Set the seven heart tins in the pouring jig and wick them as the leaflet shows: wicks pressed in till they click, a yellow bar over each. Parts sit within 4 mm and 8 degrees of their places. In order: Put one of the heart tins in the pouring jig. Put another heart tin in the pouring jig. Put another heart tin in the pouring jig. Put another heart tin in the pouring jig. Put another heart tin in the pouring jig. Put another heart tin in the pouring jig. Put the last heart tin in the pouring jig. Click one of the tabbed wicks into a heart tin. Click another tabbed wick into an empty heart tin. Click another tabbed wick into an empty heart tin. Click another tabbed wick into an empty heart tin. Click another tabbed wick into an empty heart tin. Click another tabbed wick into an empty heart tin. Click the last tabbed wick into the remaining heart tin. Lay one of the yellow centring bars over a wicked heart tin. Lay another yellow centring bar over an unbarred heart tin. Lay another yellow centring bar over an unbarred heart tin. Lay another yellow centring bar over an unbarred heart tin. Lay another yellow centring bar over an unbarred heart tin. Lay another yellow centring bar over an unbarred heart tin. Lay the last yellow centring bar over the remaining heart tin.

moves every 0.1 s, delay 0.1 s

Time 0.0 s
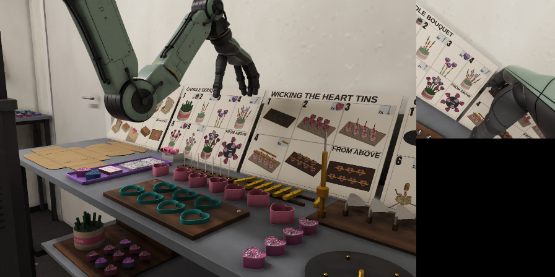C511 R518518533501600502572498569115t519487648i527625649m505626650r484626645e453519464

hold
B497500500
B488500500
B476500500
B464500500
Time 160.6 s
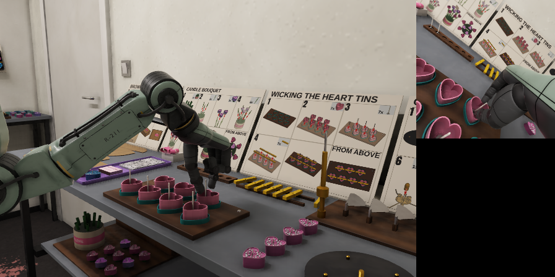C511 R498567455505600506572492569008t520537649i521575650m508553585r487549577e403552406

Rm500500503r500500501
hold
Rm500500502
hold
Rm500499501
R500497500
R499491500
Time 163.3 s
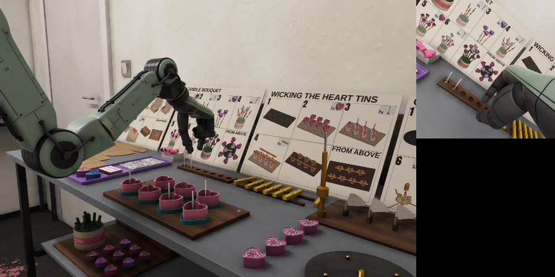C511 R489558520505600506572492569008t520537649i521576650m508552589r487548579e418543436

R495501539
R496502537
R497507529
R496516518
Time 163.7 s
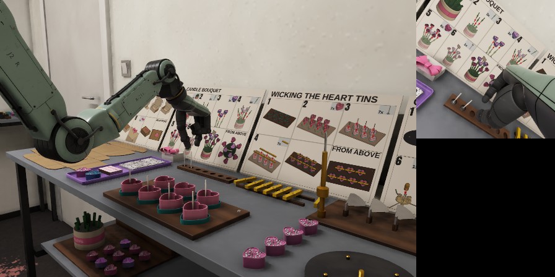C511 R487558538505600506572492569008t520537649i521576650m508552589r487548579e420538446

R497521508
R499520502
R500516500
R501512499
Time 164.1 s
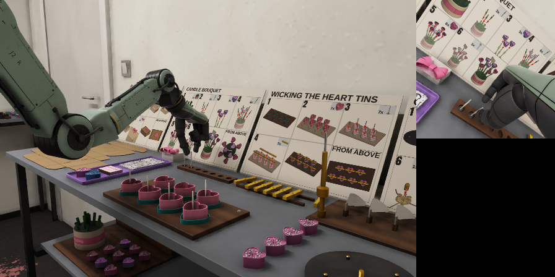C511 R486566543505600506572492569008t520537649i521576650m508552589r487548579e419537448

R501508499
R500503499
hold
hold
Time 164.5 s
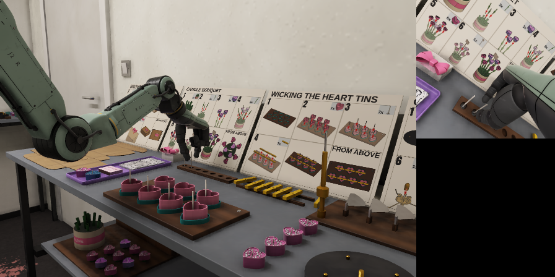C511 R486570543505600506572492569008t520537649i521576650m508552589r487548579e418538446

hold
Rt499504500i500496500
Rt500504499i501496499
Rt500501500i500499500
R499500499t500501500i500498500
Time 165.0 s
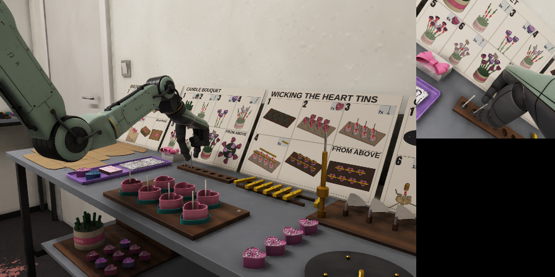C511 R486570543505600506572492569004t519539649i521573650m508552589r487548579e418538446

Rt500504499i500495499m500500498r500500498
R500500500t500502500i500498500m499500500r500500501
Rt500504500i501496500r500500501
Ri500498501r500500501
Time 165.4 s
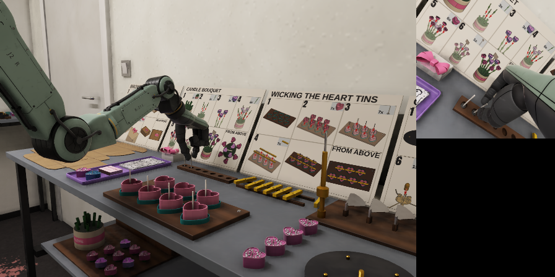C511 R486570543505600506572492569000t520542648i522569649m508552588r487548579e418538446

Rt500504500i501496500m500500501
Rt500504500i500495500
Rt500504500i501495500
Rt499504500
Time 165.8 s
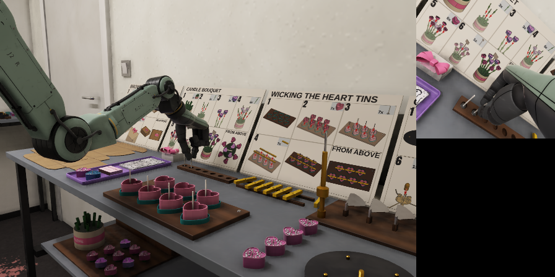C511 R486570543505600506572492569000t520546649i522566650m508552589r487548580e418538446

Rt500502499i500497499m500500499
Rt501506497i501494497m500500496r500500497
Rr500500496
Rt501508498i501493498m500500496
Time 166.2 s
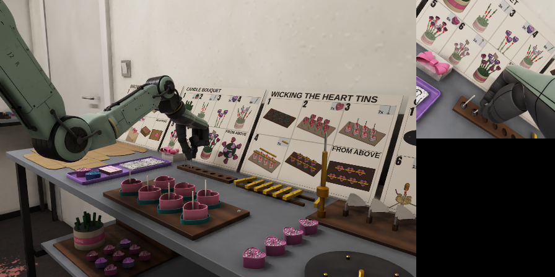C511 R486569543505600506572492569000t519546649i522564650m508552588r487548579e418538446

Rm500500496r500500496
R500498500t501507499
R500494500m501500496r500500497
R501489500m501500496r500501497
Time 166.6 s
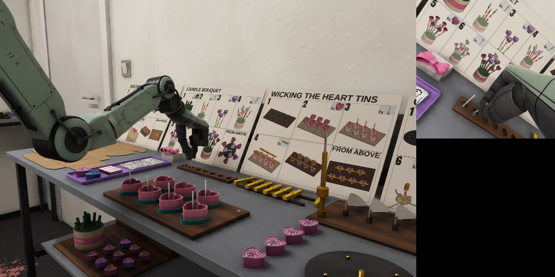C511 R486569543505600506572492569000t519547649i522564651m508552583r487549574e418538446

R501485500
R500480498m500501497r500501498
R499477495r500501498
R500480487
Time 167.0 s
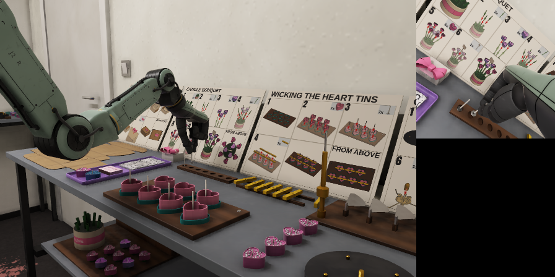C511 R486563542505600507572491569000t519547649i522564651m509553579r487550571e419537447

R501487476
R501494467
R500498463
R499500462
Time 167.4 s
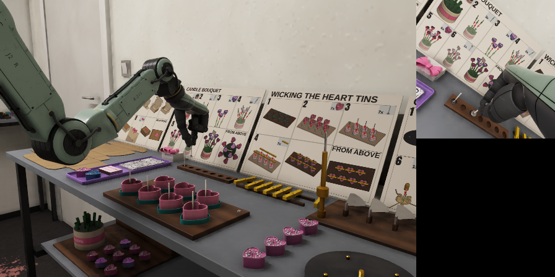C511 R486557533506600507572491569000t519547649i522564651m508553578r487550569e418540443

R499500461
R499500461
R499500460
R499501460
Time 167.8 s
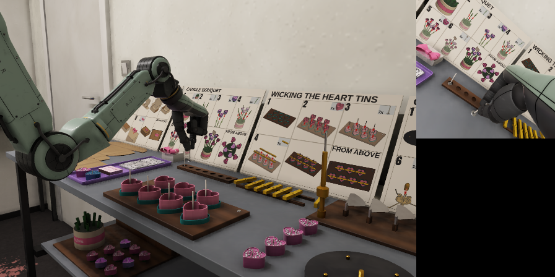C511 R486556516506600507572491569000t519547649i522564651m508553578r487550569e415545432

R499500461
R499500463
R500500463
R500499463
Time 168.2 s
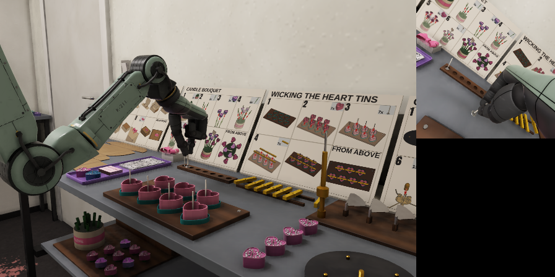C511 R485556499506600507572491569000t519547649i522564651m508553578r487550569e410549422

R498499463
R498501464
R499501466
R499502470
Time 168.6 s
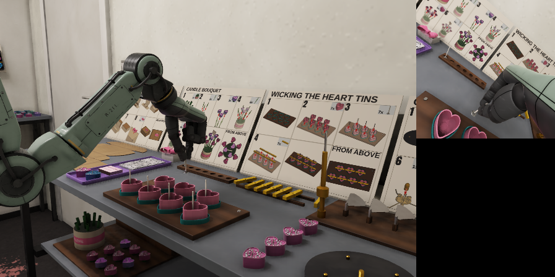C511 R485556483506600507572491569000t519547649i522564651m508553578r487550569e405551414

R500503473
R501507480
R501513489
R500516496
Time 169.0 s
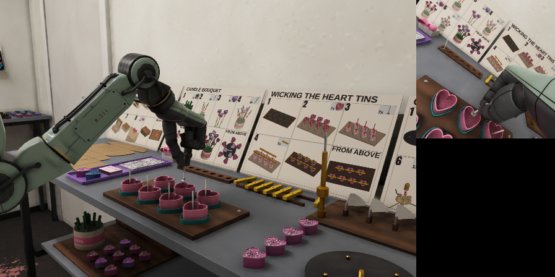C511 R485557471506600507572491569000t519547649i522564651m508553578r487550569e401552409

R499515499
R499512500
R499509500
R500505500
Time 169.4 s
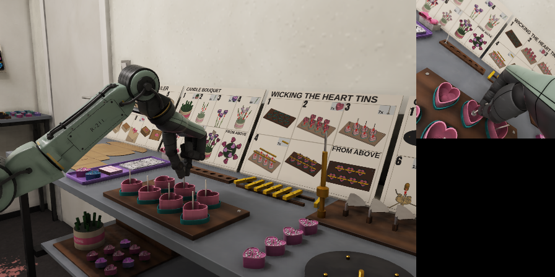C511 R484564470505600507572492569000t519547649i522564651m508553578r487550569e397552407

R500502500
hold
hold
hold
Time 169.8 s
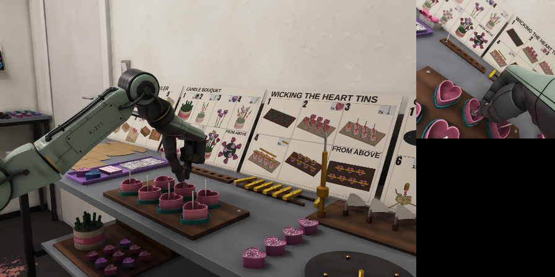C511 R484565470505600506572492569000t519547649i522564651m508553578r487550569e396552406

hold
R499500501
R499501502
R500502501
R500502500
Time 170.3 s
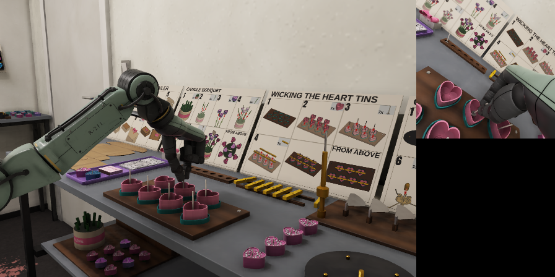C511 R484565470505600506572492569000t519547649i522564651m508553578r487550569e396552406

R500502500
R500502500
R500502500
R500502500
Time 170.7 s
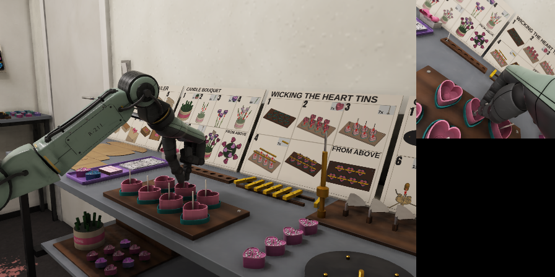C511 R484566470505600506572492569000t519547649i522564651m508553578r487550569e396552406

R499502500
hold
hold
R500502500
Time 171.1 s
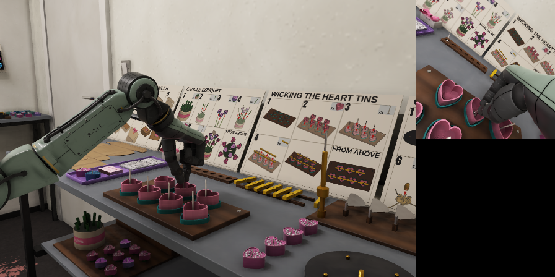C511 R484567470505600506572492569000t519547649i522564651m508553578r487550569e395552406

hold
R501502500
R501503500
hold
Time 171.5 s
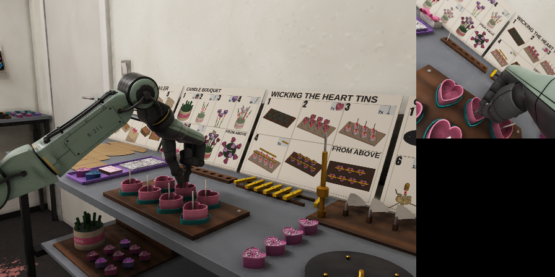C511 R484567470505600507572492569000t519547649i522564651m508553578r487550569e395552406

hold
hold
R501500500t502507498r500501500
R501497500
R500497500
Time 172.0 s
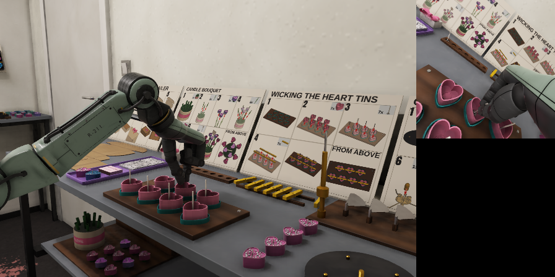C511 R484567470505600506572492569000t520547649i522564651m508553578r487551569e395552406

R500497500
Rt502505498i501495498m500500501
Rt502504499i501496499m500500502r500499502
Rm500500503
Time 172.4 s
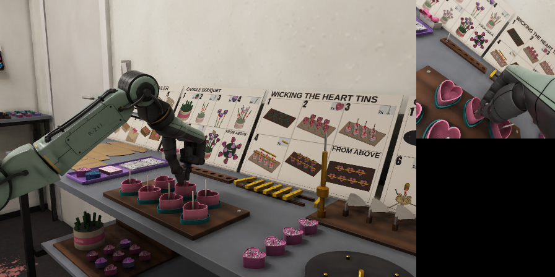C511 R484566470505600506572492569000t520547649i522564650m508553578r487551569e396552406

Rr500499503
Rm500500502
hold
R500502500
R500504500
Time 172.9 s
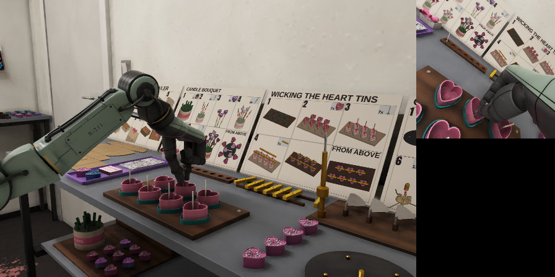C511 R484566470505600506572492569000t520547649i522565651m508553581r487550573e396552406

hold
Rt500504499i500497499
R500501500t500501500i500499500
Rt500499500i500501500
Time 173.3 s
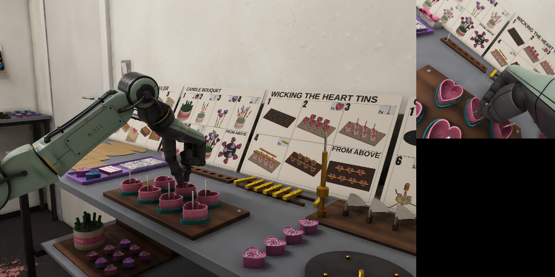C511 R484567470505600506572492569000t520547649i522564651m508553581r487550573e395552406

hold
Ri500501500
Rt501500500i500505501
Rt501498499i499508500
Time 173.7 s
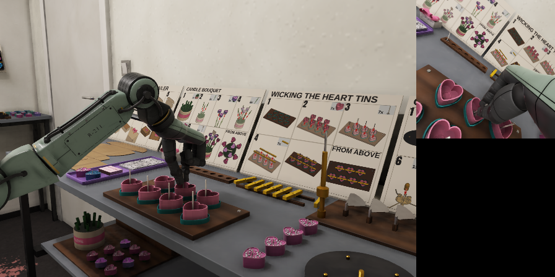C511 R484567470505600506572492569000t520544649i523563651m508553581r487550573e395552406

Rt500494499i498514499m500500502r500499502
Rt500490499i498514498m500499505r500499504
Rt499493500i499508499m500500503r500499505
Rt499497500i499502500m500500503r500499504
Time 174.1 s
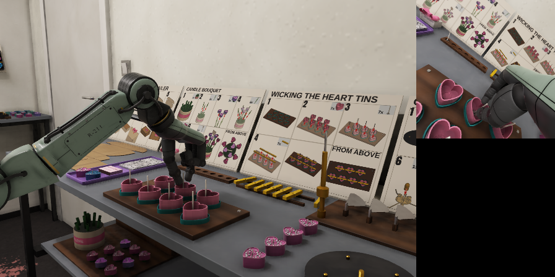C511 R484567470505600506572492569005t520539648i521574650m508553584r487549575e395552406

Rm499500503r500500503
Rm499499504r500500502
Rm500500503
hold
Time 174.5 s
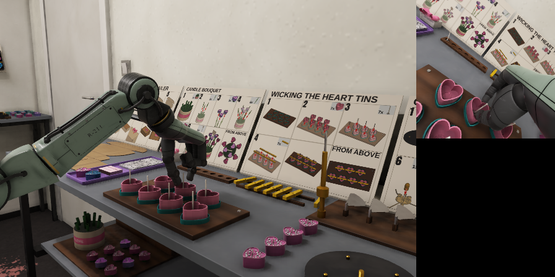C511 R484567470505600506572492569009t519536648i521577650m508552588r487549579e395552406

hold
R500494500
R500488500
R500481501
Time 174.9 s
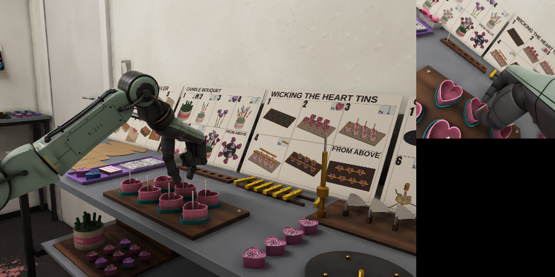C511 R484565470505600507572492569009t519536648i521577650m508553589r487549580e396552406

R500478506
R500484518
R501492531
R500498538
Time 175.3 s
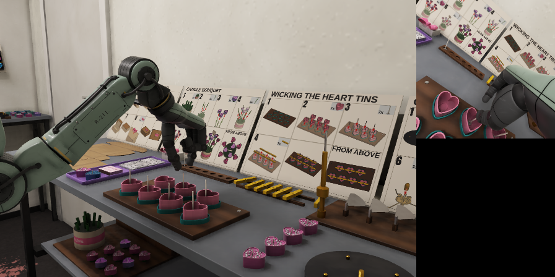C511 R484558475505600506572492569009t519536648i521577650m508553589r487549580e401552410

R499500541
R498500540
R497499539
R496500538
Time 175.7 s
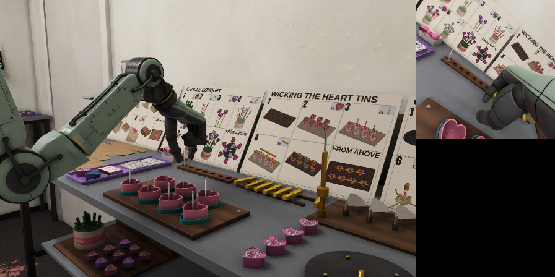C511 R484558493505600506572492569009t519536648i521577650m508553589r487549580e407550418

R497500539
R497500539
R497501538
R496501537
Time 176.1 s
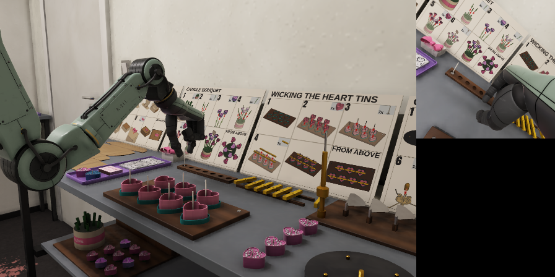C511 R482558510505600506572492569009t519536648i521577650m508553589r487549580e411547427

R496500538
R497500538
R497501537
R498500537
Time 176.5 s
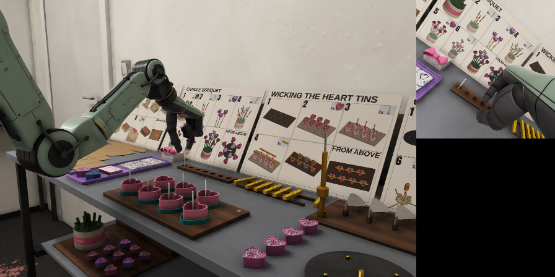C511 R481558527505600506572492569009t519536648i521577650m508553589r487549580e414544437

R498500537
R498501536
R498503534
R500510524
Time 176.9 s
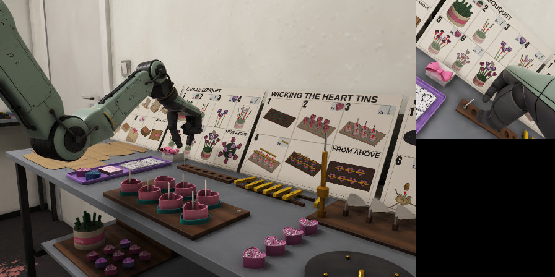C511 R480559543505600506572492569009t519536648i521577650m508553589r487549580e417538447

R501517512
R500519504
R500517500
R500514499
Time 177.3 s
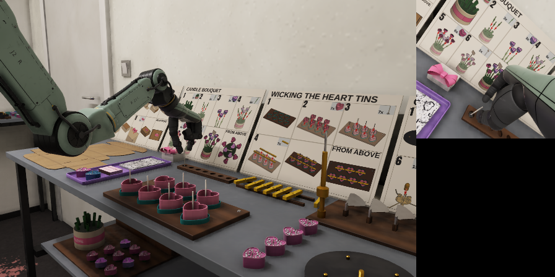C511 R480566549505600506572492569009t519536648i521577650m508553589r487549580e417536451

R500510500
R500506500
hold
hold
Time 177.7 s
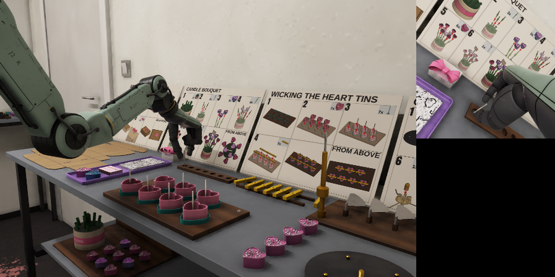C511 R480570549505600506572492569009t519536648i521577650m508553589r487549580e416537450

hold
Rt500503500i500498500
R501499500t500504500i500496500
Rt500504500
Rt501500500i500501500
Rt500504499i500497499m500500498r500500498
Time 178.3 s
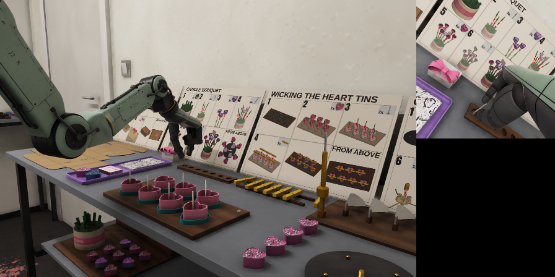C511 R480569549505600506572492569004t519539648i521574650m508553589r487549580e416537449

Rt500500501i500499500m499500500r500499500
Rt499500500i500499500r500500501
Rt500503499i500497499m500500499r500500499
Rt500501500i500501501m500500501r500500501
Rt500501500i500501500
Rt500503499i500498499m500500499r500500499
Rt500499500i500499500m500500501r500501500
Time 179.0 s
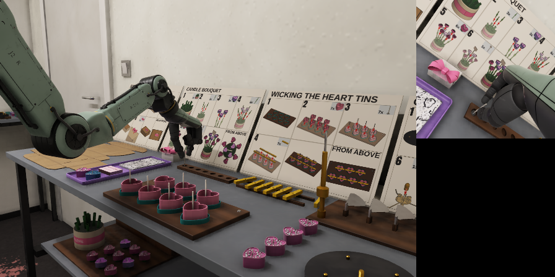C511 R480569549505600506572492569001t519542648i521572649m508553589r487548580e416537449

Rt500502501i500498501
Rt500501501m500500501r500500501
Rt500503500i500496500
Rt500505500i501495500
Rt500505500i501495500
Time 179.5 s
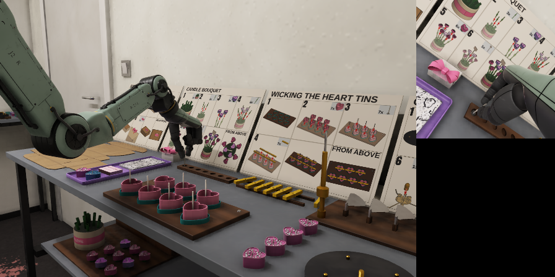C511 R480569549505600506572492569000t520544649i521570650m508553590r487549580e416537449

Ri501495500
Rt500501499i500498499
Rt501504498i501495498m500500498r500500498
Rt501506497i501494497m500499496r500500496
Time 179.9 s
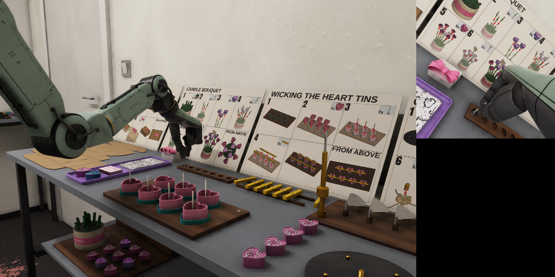C511 R480569549505600506572492569000t519547649i522566651m508553590r487549580e416537449

hold
Rm500500496r500500496
R500498500m500500496r500500497
R500494500m500500496r500500497
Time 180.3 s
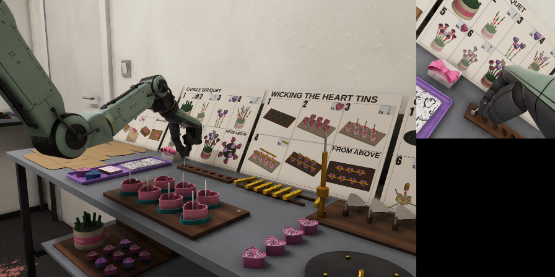C511 R480569549505600506572492569000t520548648i522565650m508552586r487549576e416537449

R500489500t500504500i500497500m500500496r500501497
R500485499t500503500i500498500m500501497
R499481498m500501499r500501499
R498477496m500500501r500500501
